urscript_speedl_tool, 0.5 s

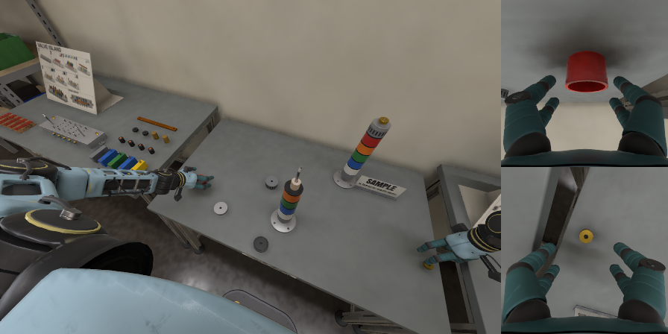R 602 639 160, 1 100 0, -100 1 -6, 80, tips 19 -48 131, 19 48 131, -19 48 131, -19 -48 131. L -218 671 486, 34 72 61, -87 0 49, 80, tips 18 48 131, 19 -48 131, -19 -48 131, -19 48 131. Base. Camera 714, 0 78 63, 100 0 0

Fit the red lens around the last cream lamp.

speedl(in_tool([0.000, 0.000, 0.000, 0.00, 0.00, 0.00]), a=5) # right
rq_move(73) # right
set_thumb([0.000, 0.000, 0.000]) # right
set_index([0.000, 0.000, 0.000]) # right
set_middle([0.000, 0.000, 0.000]) # right
set_ring([0.000, 0.000, 0.000]) # right
speedl(in_tool([0.000, 0.006, -0.001, 0.00, 0.00, 0.00]), a=5) # left
rq_move(71) # left
set_thumb([0.000, 0.000, 0.000]) # left
set_index([0.000, 0.000, 0.000]) # left
set_middle([0.000, 0.000, 0.000]) # left
set_ring([0.000, 0.000, 0.000]) # left
set_base([0.000, 0.000, 0.000])
